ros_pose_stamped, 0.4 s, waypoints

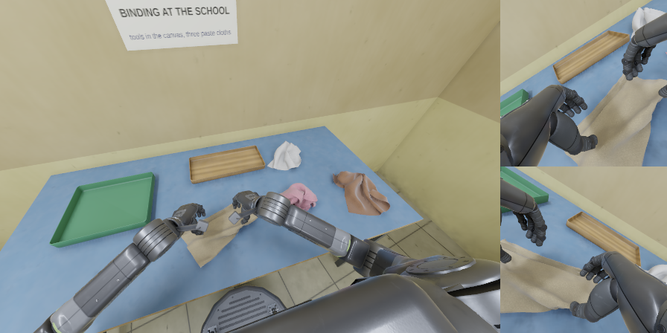R 378 -71 84, 3 24 -97, 99 14 7, 50, tips 15 14 124, 21 79 126, 4 79 125, -13 80 121, -27 82 109. L 380 70 83, 4 -24 -97, -99 14 -7, 50, tips 15 -15 125, 21 -79 126, 4 -80 126, -13 -79 122, -28 -82 110. Base. Camera 69 -22 664, 66 -19 -73, -27 -96 0
right_pose: {position: {x: 0.3778, y: -0.0709, z: 0.0839}, orientation: {x: -0.649, y: -0.751, z: -0.101, w: 0.065}}
right_gripper: {position: 0.0496}
right_thumb: {thumb_x: 0.0151, thumb_y: 0.0145, thumb_z: 0.1243}
right_index: {index_x: 0.0209, index_y: 0.0788, index_z: 0.1255}
right_middle: {middle_x: 0.0039, middle_y: 0.0794, middle_z: 0.1252}
right_ring: {ring_x: -0.0129, ring_y: 0.0801, ring_z: 0.1213}
right_little: {little_x: -0.0274, little_y: 0.0818, little_z: 0.1091}
left_pose: {position: {x: 0.3799, y: 0.0700, z: 0.0833}, orientation: {x: 0.649, y: -0.751, z: 0.101, w: 0.064}}
left_gripper: {position: 0.0496}
left_thumb: {thumb_x: 0.0154, thumb_y: -0.0146, thumb_z: 0.1248}
left_index: {index_x: 0.0212, index_y: -0.0788, index_z: 0.1256}
left_middle: {middle_x: 0.0036, middle_y: -0.0796, middle_z: 0.1258}
left_ring: {ring_x: -0.0126, ring_y: -0.0793, ring_z: 0.1217}
left_little: {little_x: -0.0280, little_y: -0.0824, little_z: 0.1096}
base: {forward: 0.0000, left: 0.0000, turn_left: 0.000}

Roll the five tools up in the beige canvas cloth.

right_pose: {position: {x: 0.3787, y: -0.0724, z: 0.0883}, orientation: {x: -0.649, y: -0.752, z: -0.100, w: 0.065}}
right_thumb: {thumb_x: 0.0152, thumb_y: 0.0146, thumb_z: 0.1243}
right_index: {index_x: 0.0209, index_y: 0.0789, index_z: 0.1255}
right_middle: {middle_x: 0.0038, middle_y: 0.0797, middle_z: 0.1252}
right_ring: {ring_x: -0.0133, ring_y: 0.0799, ring_z: 0.1219}
right_little: {little_x: -0.0277, little_y: 0.0821, little_z: 0.1091}
left_pose: {position: {x: 0.3796, y: 0.0718, z: 0.0882}, orientation: {x: 0.649, y: -0.751, z: 0.101, w: 0.064}}
left_gripper: {position: 0.0493}
left_thumb: {thumb_x: 0.0155, thumb_y: -0.0147, thumb_z: 0.1248}
left_index: {index_x: 0.0212, index_y: -0.0790, index_z: 0.1256}
left_middle: {middle_x: 0.0036, middle_y: -0.0797, middle_z: 0.1257}
left_ring: {ring_x: -0.0125, ring_y: -0.0792, ring_z: 0.1217}
left_little: {little_x: -0.0277, little_y: -0.0831, little_z: 0.1095}
